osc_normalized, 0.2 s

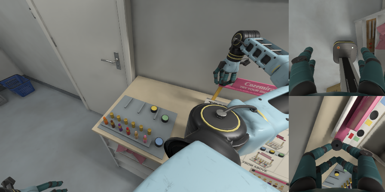R 104 -712 219, 0 0 -100, -70 71 0, 19, tips 18 -18 130, 19 18 130, -19 5 126, -19 -6 126. L 383 149 61, 0 0 -100, 0 -100 0, 112, tips 19 66 131, 19 -66 131, -19 -66 131, -19 66 131. Base. Head -50 45. Camera 104 -65 605, 45 -55 -70, -77 -64 0

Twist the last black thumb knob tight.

[0.018, -0.045, -0.004, -0.005, 0.012, -0.644, 0.95, -0.001, 0.005, 0.001, 0.000, -0.008, 0.001, 0.000, 0.002, 0.011, 0.000, -0.001, 0.014, 0.000, 0.000, 0.000, 0.000, 0.000, 0.000, -1.00, 0.000, 0.000, 0.000, 0.000, 0.000, 0.000, 0.000, 0.000, 0.000, 0.000, 0.000, 0.000, 0.000, 0.000, 0.000, 0.000, 0.000]
